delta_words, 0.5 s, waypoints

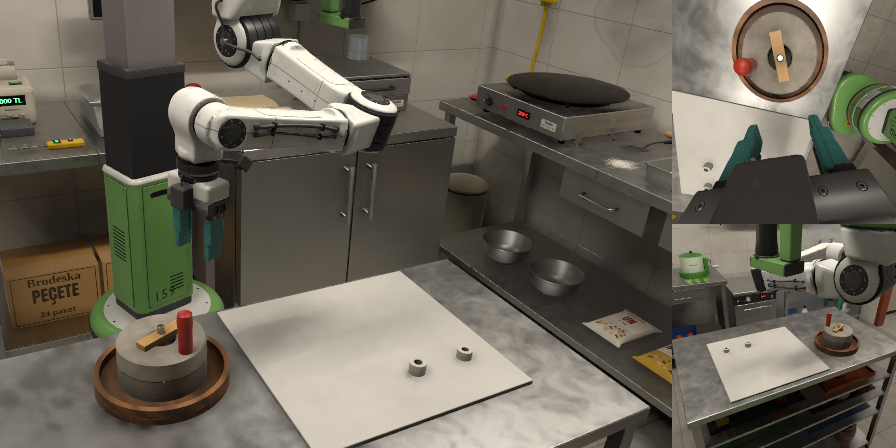R -196 536 1017, -3 100 -1, -81 -1 59, 60. Base. Camera 782, 3 43 90, 100 -7 0

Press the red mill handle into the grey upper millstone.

done
